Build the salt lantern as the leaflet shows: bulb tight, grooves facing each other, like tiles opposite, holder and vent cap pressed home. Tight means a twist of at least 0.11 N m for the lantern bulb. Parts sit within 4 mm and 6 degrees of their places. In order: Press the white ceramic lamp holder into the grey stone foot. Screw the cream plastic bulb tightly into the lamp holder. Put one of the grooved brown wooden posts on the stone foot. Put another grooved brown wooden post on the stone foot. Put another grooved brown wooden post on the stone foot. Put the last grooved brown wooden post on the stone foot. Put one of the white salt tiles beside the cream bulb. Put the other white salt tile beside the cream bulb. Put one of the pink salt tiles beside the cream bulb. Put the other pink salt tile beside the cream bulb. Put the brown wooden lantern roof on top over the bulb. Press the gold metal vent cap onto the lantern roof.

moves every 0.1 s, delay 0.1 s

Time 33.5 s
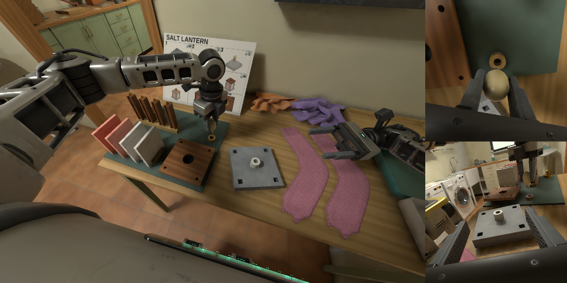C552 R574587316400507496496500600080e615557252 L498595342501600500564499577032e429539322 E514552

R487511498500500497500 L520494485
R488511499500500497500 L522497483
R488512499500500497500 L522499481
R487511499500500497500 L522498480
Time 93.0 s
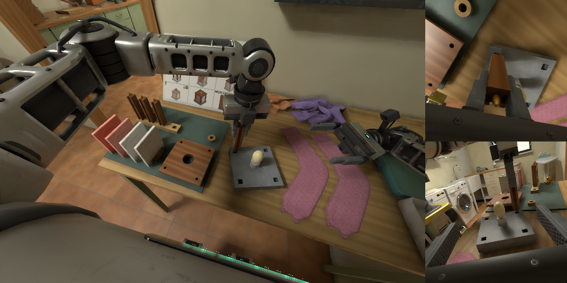C552 R576584314400501496496500600110e615557251 L519587325501600500600499505024e447529324 E514552

L500503500500499501500
L500504500
L500505500
L500504500
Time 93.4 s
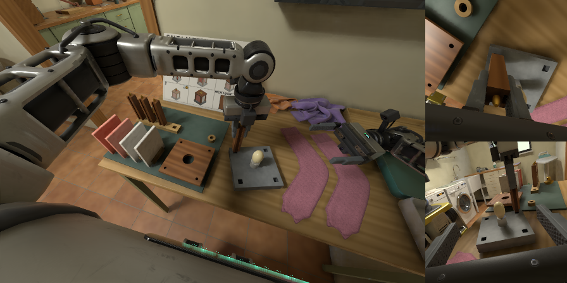C552 R576584314400501496496500600110e615557251 L519588325500600500600500506024e447529324 E514552

L500504500
L500503500
L500503501
L499502501
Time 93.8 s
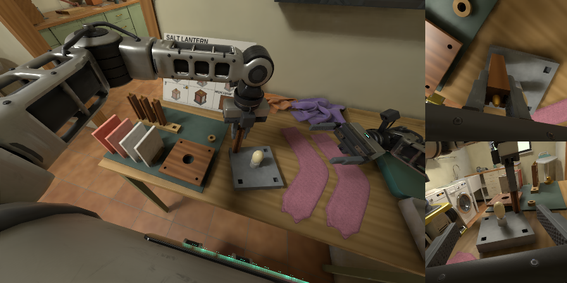C552 R576584314400501496496500600110e615557251 L519590325500600500600500506024e447531324 E514552

hold
hold
hold
L500501500
L500502500
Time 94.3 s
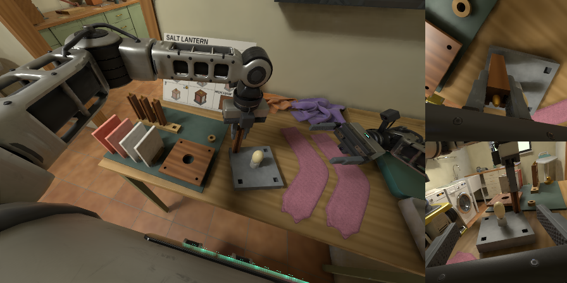C552 R576584314400501496496500600110e615557251 L519590325500600499600500506024e447531324 E514552

L500503500
L499503500
L499503500
L499504500
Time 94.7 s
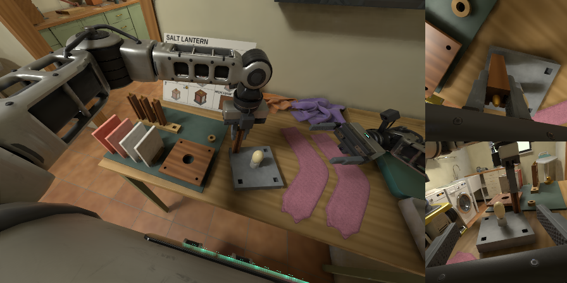C552 R576584314400501496496500600110e615557251 L519592325500600500600500506024e447531324 E514552

L499504500
L500503500
hold
hold
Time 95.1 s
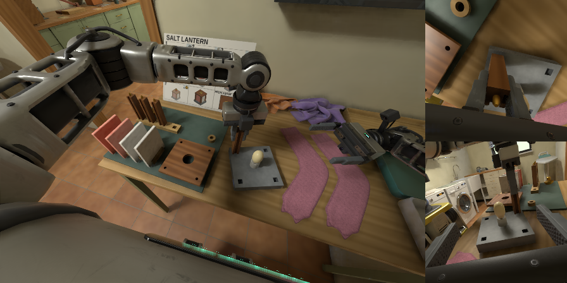C552 R576584314400501496496500600110e615557252 L519592325500600500600500506024e447532324 E514552

hold
L500504500
hold
L501505500
L501506500500500500500
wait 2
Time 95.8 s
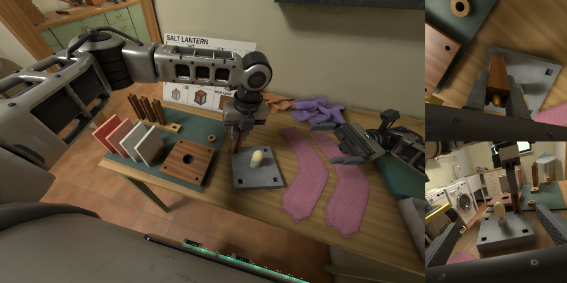C552 R576584315400501496496500600110e615557252 L519593325500600500600500506024e448532324 E514552

L501503500500500500517
L501501500
L501499500
hold
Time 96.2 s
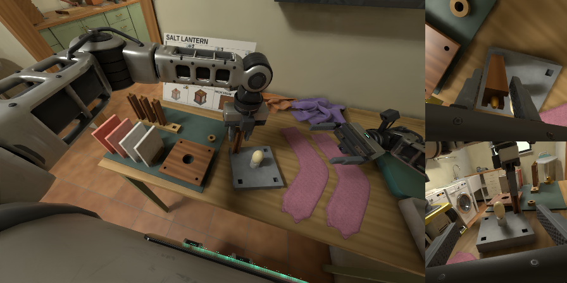C552 R576584314400501496496500600110e615557251 L519593325499600500600501506041e448532324 E514552

hold
L500499500
hold
hold
hold
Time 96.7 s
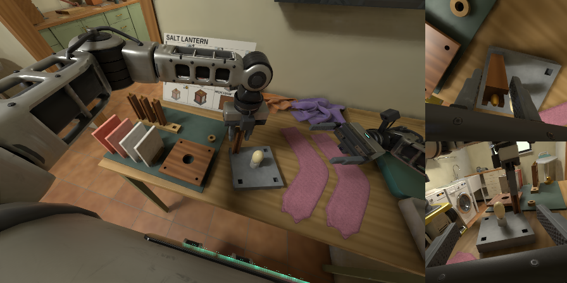C552 R576584314400501496496500600110e615557251 L519592325500600500600500506041e448532324 E514552

L500498500
L500494501
L500488501e500491501
L500482501e499488500
L500476500e499486499
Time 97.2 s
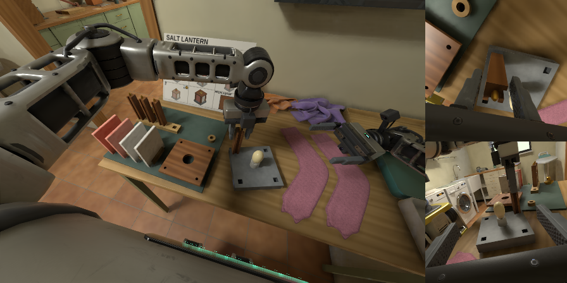C552 R576584314400501496496500600110e615557251 L519590325500600500600500506041e447530324 E514552

Re502499501 L499474500
L498474501
L494477502
L484485507500502500500
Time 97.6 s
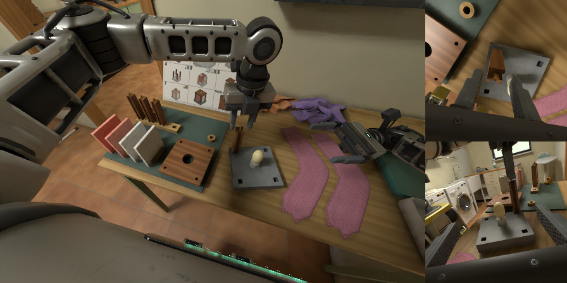C552 R576583315400501496496500600110e615556252 L519578326500600500600500506041e447523323 E514552

L473490514500505500500
L463494519500506500500
L458498522500506500500
L456500523499507500500
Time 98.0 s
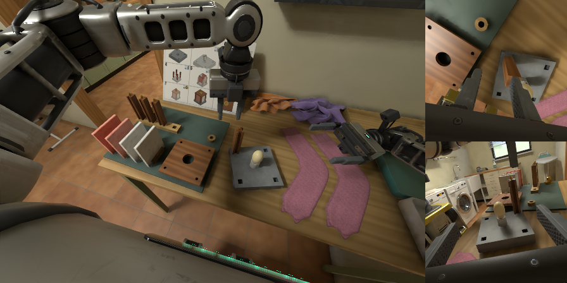C552 R576584314400501496496500600110e615556252 L505573332500600500600500499041e432522322 E514552

L456501521499507500500
L457501521500507500500
L458501522500507500500
L457500523500506501500
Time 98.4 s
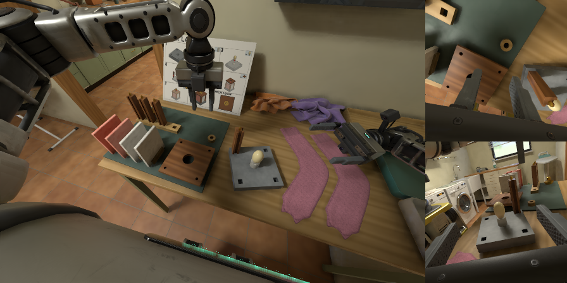C552 R576584314400501496496500600110e615556252 L488573341501600500599499489041e419524319 E514552

L456500524500506501500e473499487
L456500523500507500500e475500487
L456501521500507500500e476501486
L457501521500507500500
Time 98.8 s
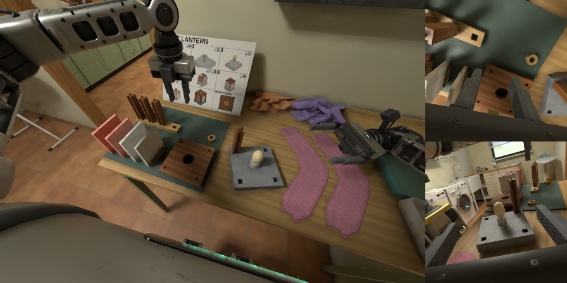C552 R576584314400501496496500600110e615557252 L466574352501600499597499477041e405525312 E514552

L459500521500507500500
L461501518500506501500
L466503515500506501500
L479510510
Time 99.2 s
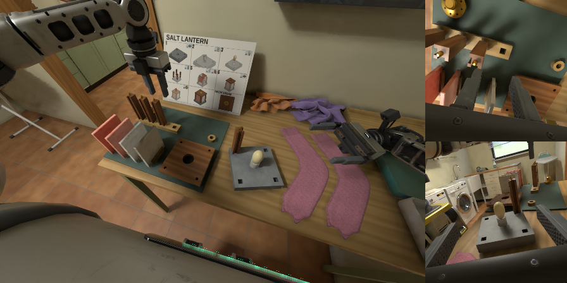C552 R576584314400501496496500600110e615556252 L450574360501600499595499469041e400525309 E514552

L491517506501501500500
L497521502
L500522500
L500522500
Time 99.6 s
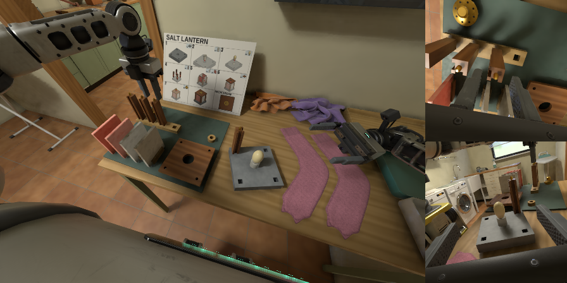C552 R576584314400501496496500600110e615556252 L444580363501600499594499466041e398528308 E514552

L499522500e499503500
L500520500e500502500
L501516500e501504501
L501512499e500504500
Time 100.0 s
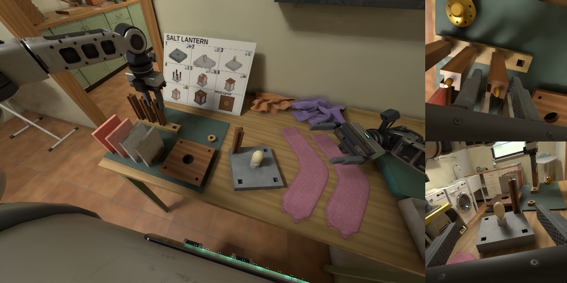C552 R576584314400501496496500600110e615556252 L444590363500600499594499466041e398530308 E514552

L500507499e500503500
L500503500
hold
hold
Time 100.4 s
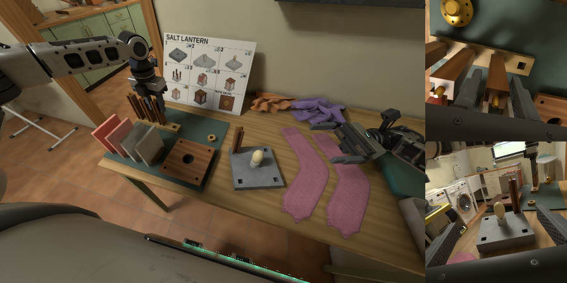C552 R576583314400501496496500600110e615556252 L444593363500600499594499466041e398531308 E514552

hold
L500500500500500500460
hold
hold
hold
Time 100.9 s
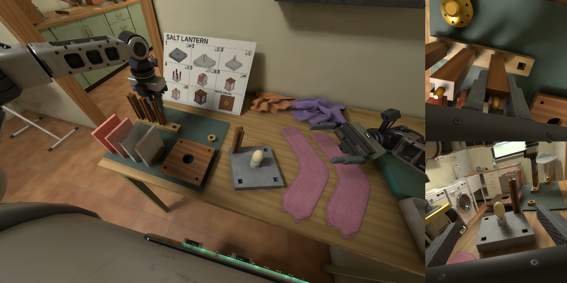C552 R576583314400501496496500600110e615556252 L444593363500600500594499466023e398531308 E514552

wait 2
L500499500
L500498500
L500495500
L500493500
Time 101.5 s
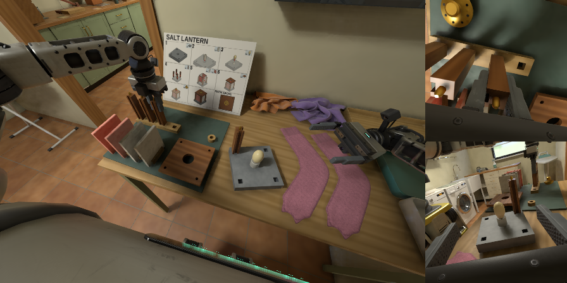C552 R576583314400501496496500600110e615556252 L444593363500600499594499466024e398531308 E514552

L500490501
L500487501
L500484501
L500483500
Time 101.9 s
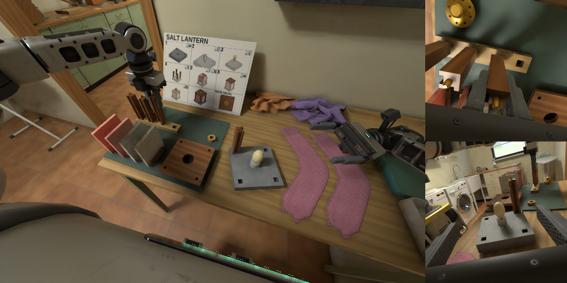C552 R576583314400501496496500600110e615556252 L444588363500600500594499466024e398530308 E514552

L503482499
L509483497
L521488494500498500500
L531493491500496500500
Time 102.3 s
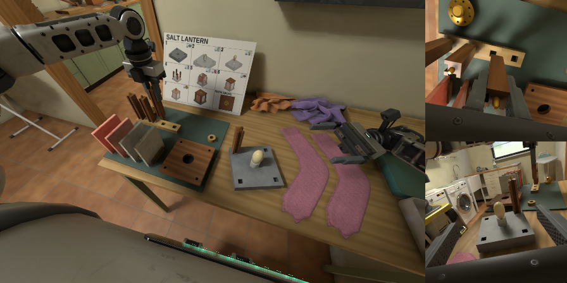C552 R576583314400501496496500600110e615556252 L449580362501600500594499467024e400527309 E514552

L538497489500495500500
L541500488500495500500
L543502488499495500500e522497513
L543502488499495500500e524497513
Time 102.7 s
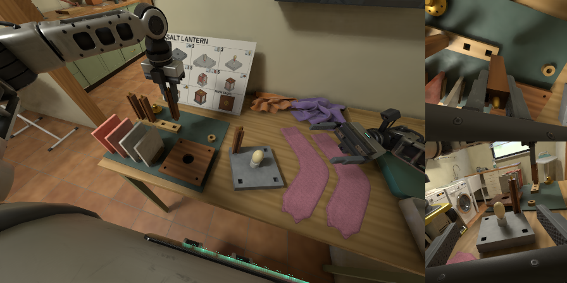C552 R576584314400501496496500600110e615556252 L467580357500600499597500474024e409527315 E514552

L543502489500496500500e525499512
L542502491500496499500e528499512
L542500491500495499500
L543498490500495500500
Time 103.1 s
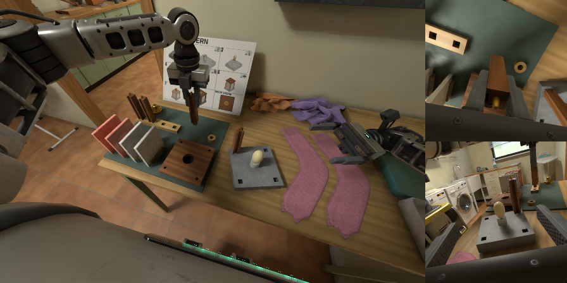C552 R576584314400501496496500600110e615556252 L483580353500600499598499480024e418526319 E514552

L543499489500496500500
L543501489500496500500
L543501490501495500500
L543499491501495499500
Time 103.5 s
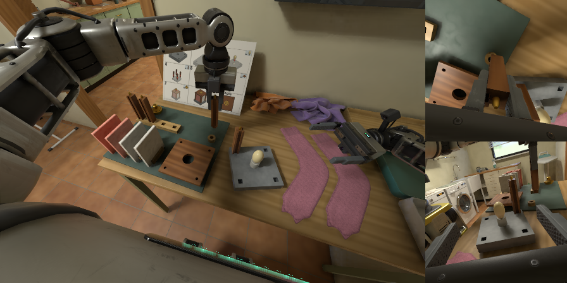C552 R576583314400501496496500600110e615556252 L503580348500600499599500487024e433527323 E514552

L543499491500496499500e537496501
L542500490500496500500
L539500488500496500500
L535500486500496499500
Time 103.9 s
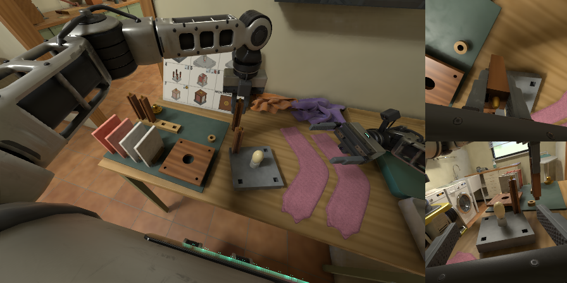C552 R576584314400501496496500600110e615556252 L523580343500600499600500495024e454526323 E514552

L531501484500496499500
L529501483500497500500
L528502482501497500500
L527504481501497500500
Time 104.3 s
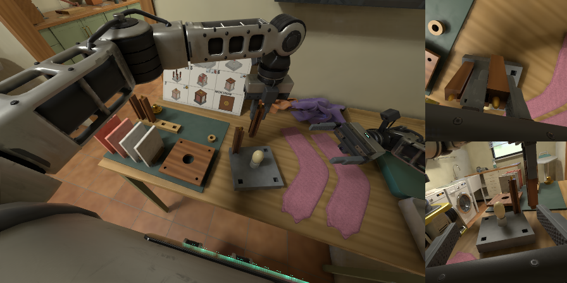C552 R576584314400501496496500600110e615556252 L537581335500600500600500501024e466527320 E514552

L526505482500497500500
L524505484
L518506488500499499500e516501494
Re499501501 L510508493500499499500e509500496
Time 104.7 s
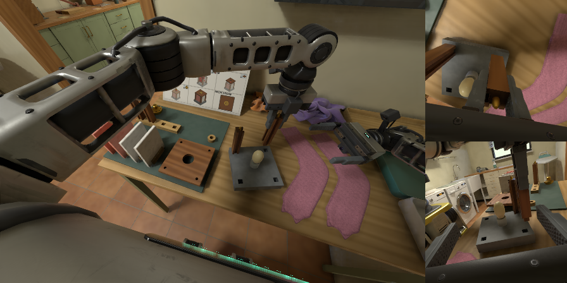C552 R576584314400501496496500600110e615557252 L546583328500600499600500503024e474528317 E514552

L504509497500499500500
L501509499
L500506500
L499504500
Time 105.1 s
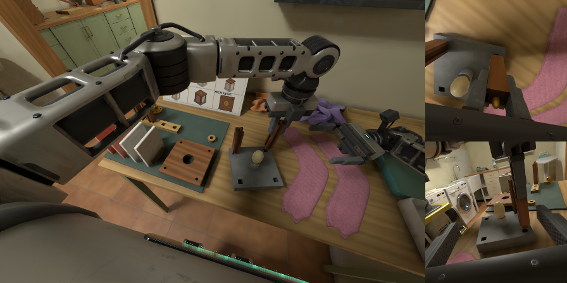C552 R576584314400501496496500600110e615557252 L548587327500600499600500505024e477529316 E514552

L499502500
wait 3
L500500500
hold
L500501500
L500502500
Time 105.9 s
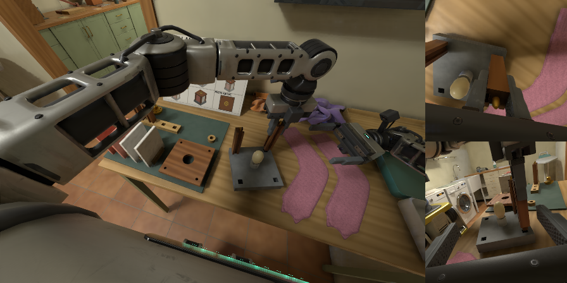C552 R576584314400501496496500600110e615557252 L548588327500600500600500505024e476530316 E514552

L500503500
L500504500
L500504500
L500504500
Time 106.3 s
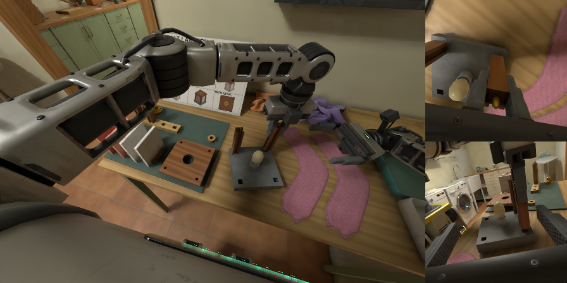C552 R576584314400501496496500600110e615557252 L548590327500600500600500505024e477531316 E514552

L500503500
L500503500
L500502500501500500500
hold
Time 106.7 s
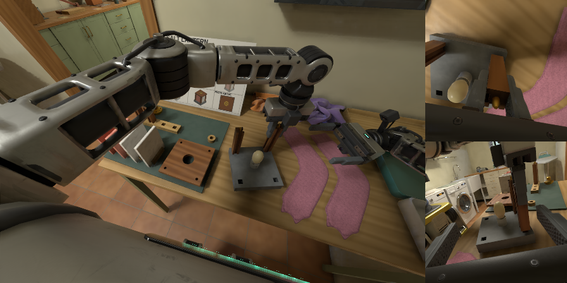C552 R576584314400501496496500600110e615557252 L548591327500600499600500505024e477532316 E514552

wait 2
L500501501
hold
L500502500
L500503500
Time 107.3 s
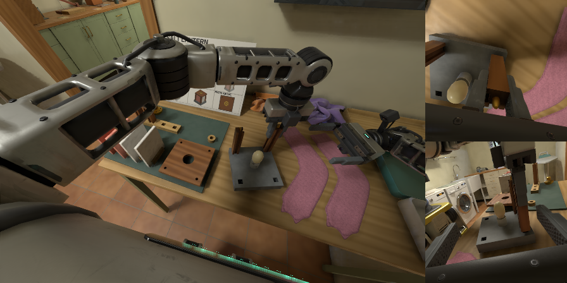C552 R576584314400501496496500600110e615557252 L548591327500600500600500505024e477532316 E514552

L500504500
L500504500
L500504500
L500503500
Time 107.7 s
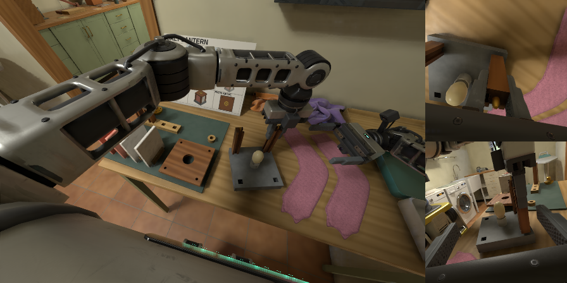C552 R576584314400501496496500600110e615557252 L548593327501600500600499505024e477533316 E514552

hold
L501503501
hold
hold
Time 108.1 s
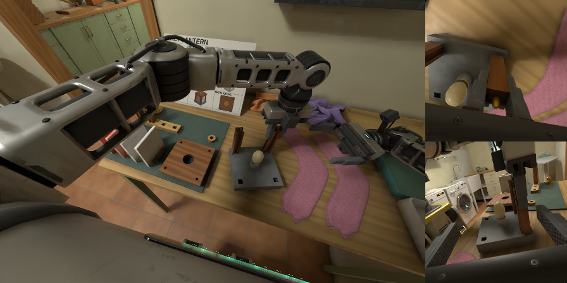C552 R576584314400501496496500600110e615557252 L548593327500600500600500505024e477533316 E514552

L500502501500500500517
L500501501
hold
hold
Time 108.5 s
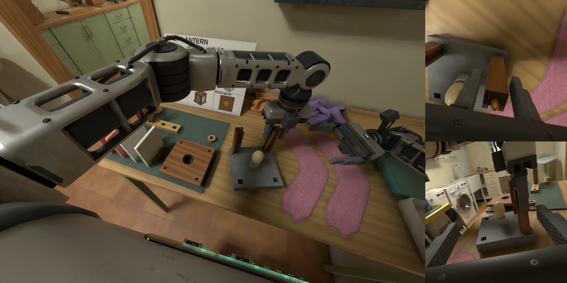C552 R576584314400501496496500600110e615557252 L548593327500600500600500505041e477533316 E514552

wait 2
L500497500
L499493500
L499488500
L498483500
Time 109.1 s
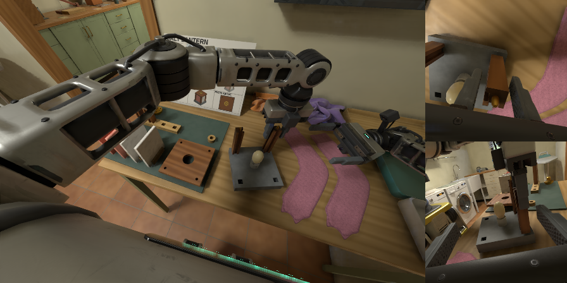C552 R576584314400501496496500600110e615557252 L548591327500600500600500505041e476532316 E514552

L498478500
L499475500
L500475499
L498476500
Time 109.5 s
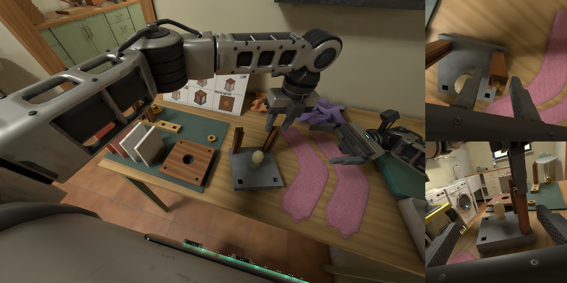C552 R576584314400501496496500600110e615557252 L547582327500600500600500505041e476528317 E514552

L488480504500501500500e488487504
L477485510500503500500e477489508
L466493513500504500500e466494511
L459498514500504500500e459500512
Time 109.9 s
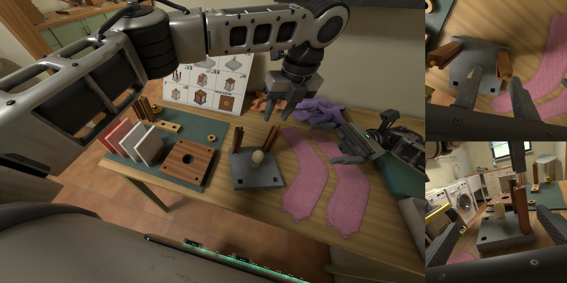C552 R576583314400501496496500600110e615557251 L540572330501600500600499502041e466522320 E514552

L455501515500504500500e455502510
L454502516499505500500
L454502516499505501500
L454501516500504501500
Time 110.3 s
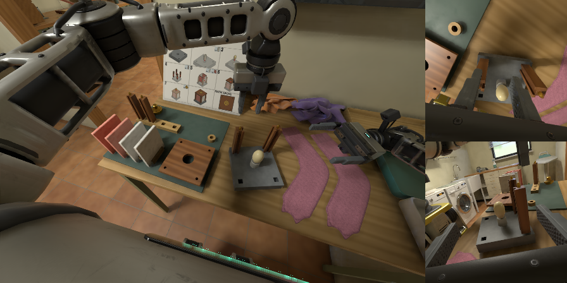C552 R576583314400501496496500600110e615557251 L520573337501600500600499495041e447523323 E514552

L454501517500504500500
L454501518500504500500
L454500518500505501500e463499494
L454499517500505501500e464499492
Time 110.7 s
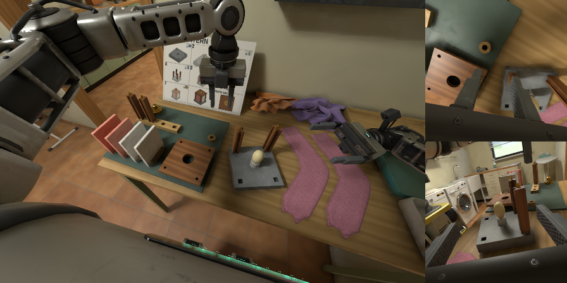C552 R576583314400501496496500600110e615557251 L502573344501600500599499489041e433524323 E514552

L452499516500504500500e464500490
L451499516499504500500e465501488
L452498515499504501500e470501488
L454498515500504501500e472502487
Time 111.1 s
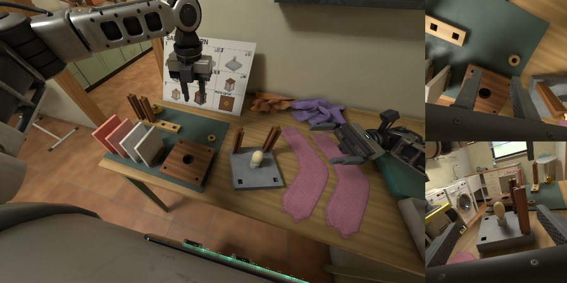C552 R576584314400501496496500600110e615557252 L478573352501600499598499481041e413525317 E514552

L455499515500505500500e475501487
L454499515500505500500e476500486
L454499514500504500500
L454500513500504501500
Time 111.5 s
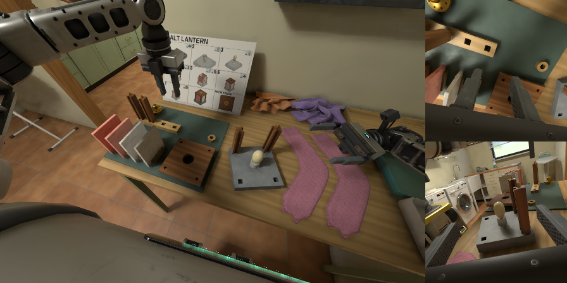C552 R576584314400501496496500600110e615557251 L460572358501600499597499475041e405525312 E514552

L454501514500504501500
L456501515500504500500
L462504513500504500500
L470507511500503500500
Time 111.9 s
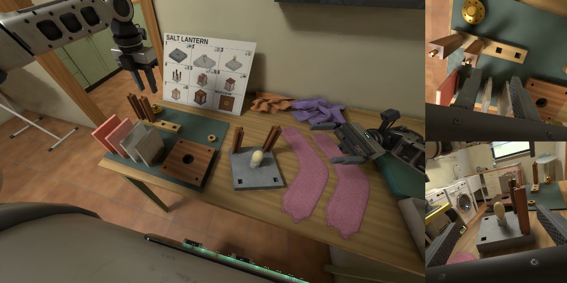C552 R576584314400501496496500600110e615557252 L440572364501600499595499469041e397526307 E514552

L483513508
L494519504501501501500
L499522501e499504499
L499522499e498504499
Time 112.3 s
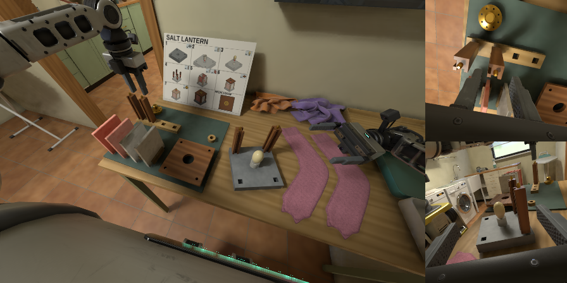C552 R576584314400501496496500600110e615557252 L431579368500600499594500465041e395529306 E514552

L500522499e499505500
L501522499
L501519500
L500516500
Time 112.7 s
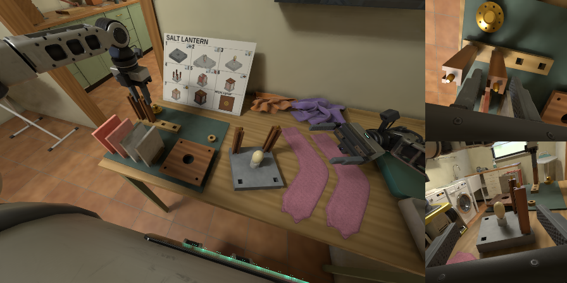C552 R576584314400501496496500600110e615557252 L431588367500600499594500466041e395531305 E514552

L500512500
L500507500
L500503500
hold
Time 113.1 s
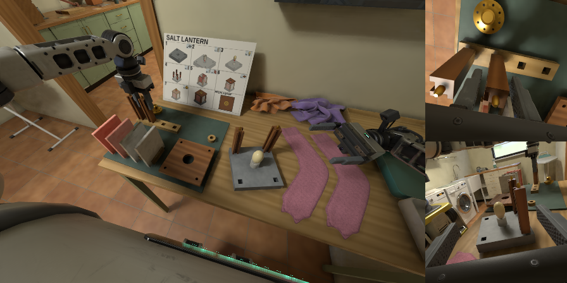C552 R576584314400501496496500600110e615557252 L431594367500600500594500465041e395533305 E514552

hold
L500500500500500500460
L500500501
hold
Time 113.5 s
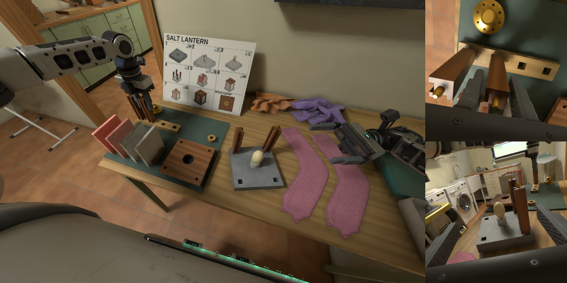C552 R576584314400501496496500600110e615557252 L431594367500600500594500466024e395533305 E514552

hold
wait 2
L500499500
L500497500
L500493501
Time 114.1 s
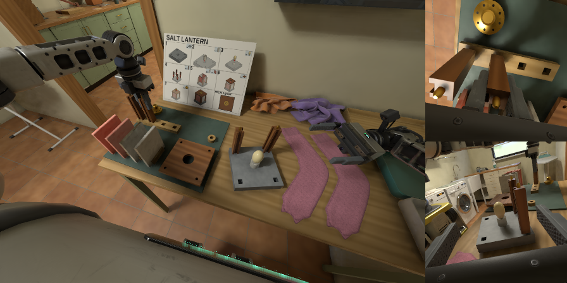C552 R576584314400501496496500600110e615557252 L431594368500600500594500465024e395533306 E514552

L500491501
L501490501
L501488500
L501486500
